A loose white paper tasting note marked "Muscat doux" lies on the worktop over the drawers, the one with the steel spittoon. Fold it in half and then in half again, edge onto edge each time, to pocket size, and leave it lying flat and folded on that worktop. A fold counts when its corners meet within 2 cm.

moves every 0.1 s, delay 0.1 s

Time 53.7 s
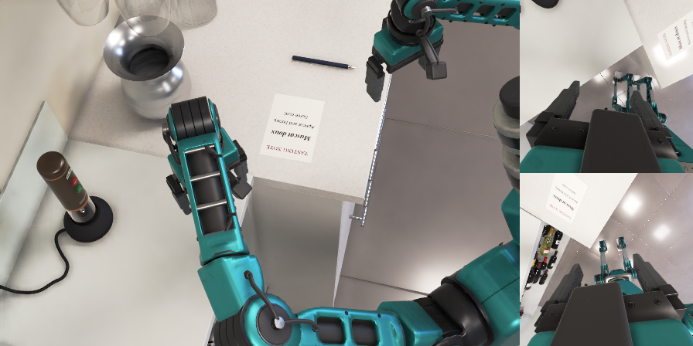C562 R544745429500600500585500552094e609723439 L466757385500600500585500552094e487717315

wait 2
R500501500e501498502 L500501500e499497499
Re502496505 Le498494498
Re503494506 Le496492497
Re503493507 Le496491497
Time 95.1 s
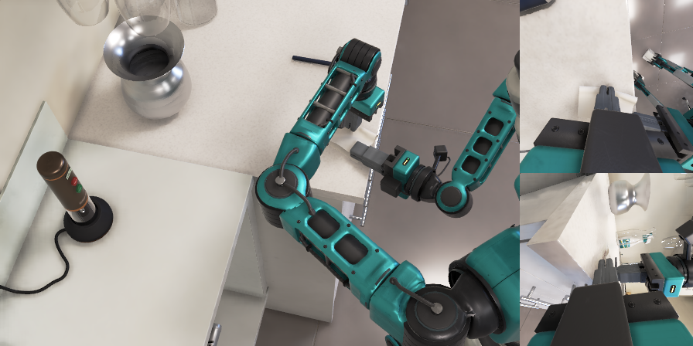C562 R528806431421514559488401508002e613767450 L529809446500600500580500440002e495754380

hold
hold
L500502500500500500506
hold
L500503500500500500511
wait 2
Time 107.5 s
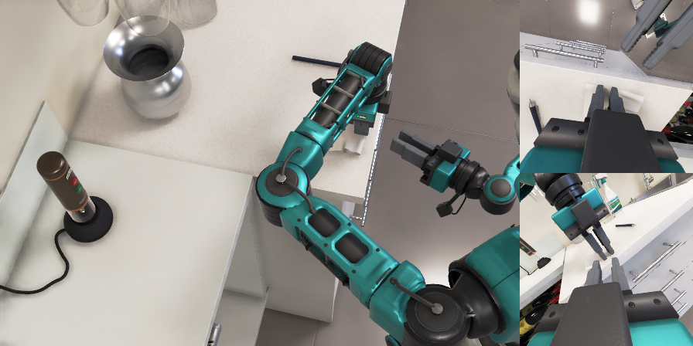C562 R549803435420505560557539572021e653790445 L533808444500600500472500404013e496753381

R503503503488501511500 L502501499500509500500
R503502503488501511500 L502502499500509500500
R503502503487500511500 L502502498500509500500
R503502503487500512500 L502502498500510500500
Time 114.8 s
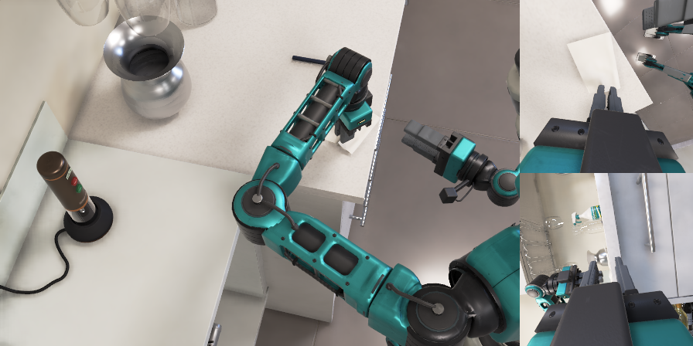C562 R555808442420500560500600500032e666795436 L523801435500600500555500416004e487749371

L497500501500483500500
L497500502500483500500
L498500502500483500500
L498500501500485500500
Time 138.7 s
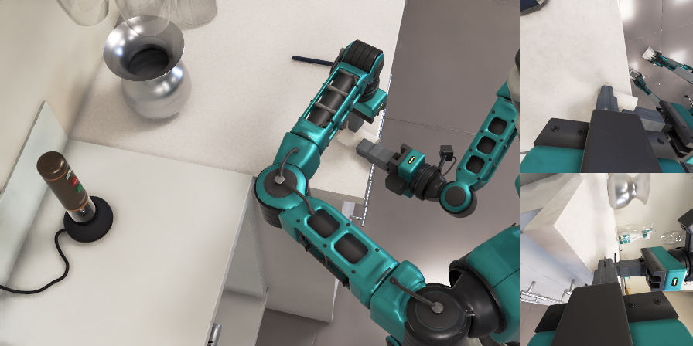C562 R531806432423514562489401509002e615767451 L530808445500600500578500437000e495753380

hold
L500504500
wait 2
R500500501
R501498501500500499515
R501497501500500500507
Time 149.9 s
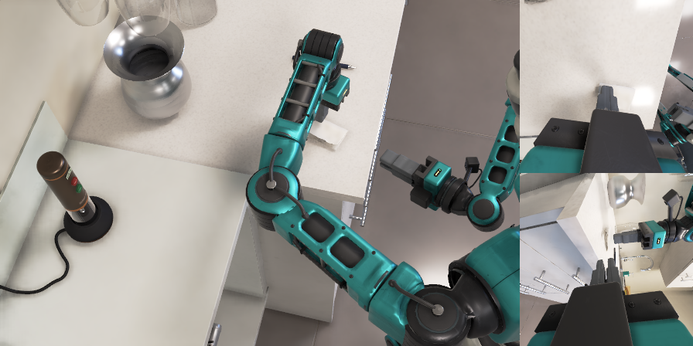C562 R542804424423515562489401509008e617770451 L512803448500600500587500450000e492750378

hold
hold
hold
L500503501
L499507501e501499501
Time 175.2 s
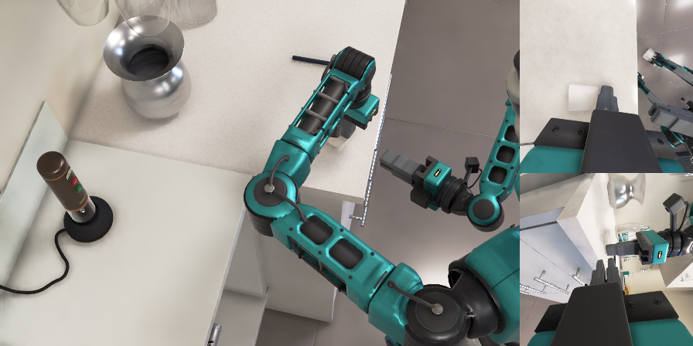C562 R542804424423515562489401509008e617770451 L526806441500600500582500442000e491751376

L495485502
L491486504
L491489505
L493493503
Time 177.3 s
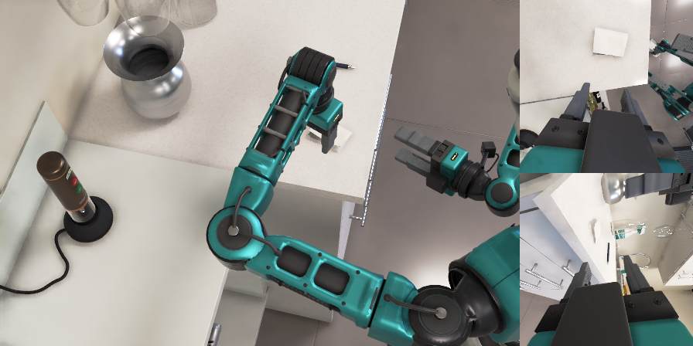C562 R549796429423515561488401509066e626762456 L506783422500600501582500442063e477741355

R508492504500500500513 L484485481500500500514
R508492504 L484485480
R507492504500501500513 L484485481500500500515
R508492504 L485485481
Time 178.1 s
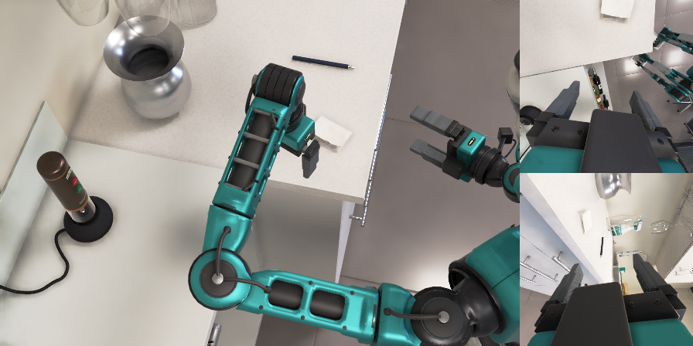C562 R555790432423515562488401510094e633758458 L495771407500600501582500442094e473737340

hold
hold
hold
hold
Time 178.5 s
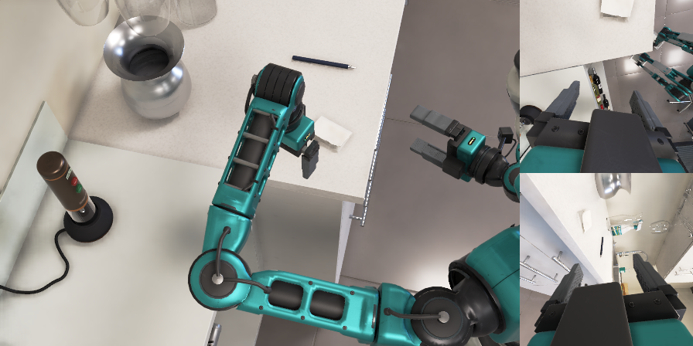C562 R555790432423515562488401510094e633758458 L495771407500600500582500442094e473737340

hold
hold
hold
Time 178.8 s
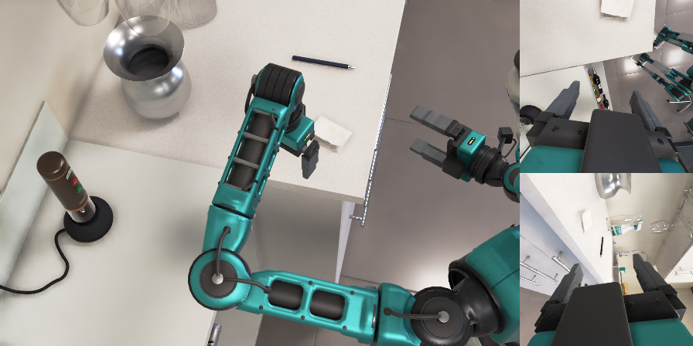C562 R555790432423515562488401510094e633758458 L495771407500600500582500442094e473737340

hold
hold
hold
hold
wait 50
done
